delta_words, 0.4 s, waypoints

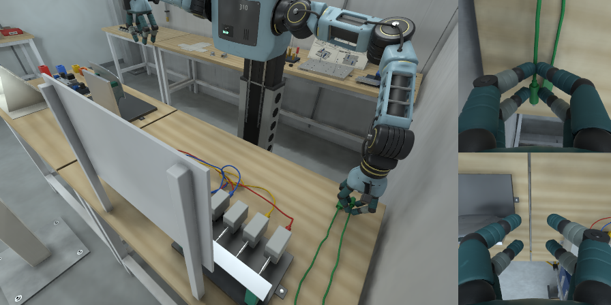R -301 212 895, 0 100 0, 80 0 -60, 29, tips 19 -23 131, 19 22 131, -19 23 131, -19 -23 131. L 354 507 392, 1 100 0, -86 1 50, 0, tips 19 8 130, 19 -6 129, -19 -12 131, -19 12 131. Base. Camera 1360, 1 64 77, 100 -2 0

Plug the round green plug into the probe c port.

R left 1 away 1 tipaway 0 open 1i500501500m500499500r500500500 L left 35 up 25 away 10 ccw 15 tipleft 1t500499499i500503499m500509497r500491497 B500500500
